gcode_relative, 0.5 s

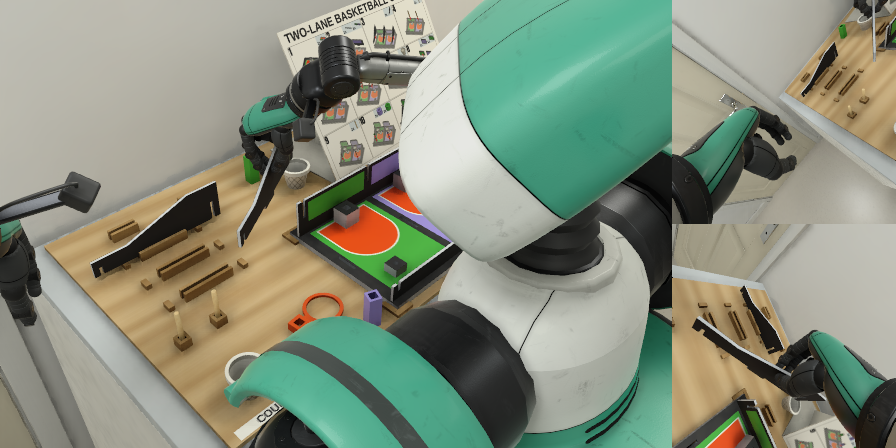R 555 -129 172, 16 -14 -98, 85 53 7, 1, tips 14 38 124, 22 54 125, 4 54 126, -10 40 66, -22 39 60. L 445 279 243, 0 0 -100, -94 34 -1, 24, tips 15 -27 124, 24 -67 125, 6 -66 125, -10 -40 66, -22 -40 59. Base. Camera -110 368 707, 57 -54 -62, -69 -72 0

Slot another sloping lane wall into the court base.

T1 G91 G1 X-34.4 Y-64.5 Z1.2 A-0.6 B-1.0 C16.6 S0.0
T2 G91 G1 X0.0 Y0.0 Z0.0 A0.0 B0.0 C0.0 S24.5
